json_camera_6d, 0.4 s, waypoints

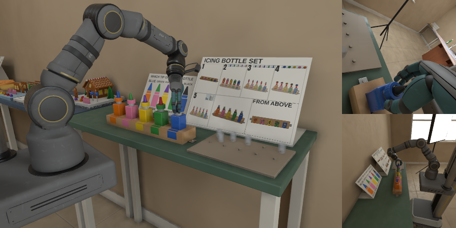R 24 -21 852, 4 96 27, -17 28 -94, 38, tips 12 14 104, 20 65 105, 5 65 105. Base. Camera 329, -4 -96 -28
{"arm": {"position": [0.024, -0.021, 0.852], "rotation": [0.984, 0.007, -0.179, -0.174, 0.277, -0.945], "gripper": 0.038, "thumb": [0.012, 0.014, 0.104], "index": [0.020, 0.065, 0.105], "middle": [0.005, 0.065, 0.105]}, "base": [0.000, 0.000, 0.000]}

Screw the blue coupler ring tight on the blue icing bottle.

{"arm": {"position": [0.025, -0.023, 0.852], "rotation": [0.996, -0.020, -0.087, -0.078, 0.276, -0.958], "gripper": 0.042, "thumb": [0.012, 0.011, 0.104], "index": [0.020, 0.066, 0.105], "middle": [0.005, 0.066, 0.105]}, "base": [0.000, 0.000, 0.000]}
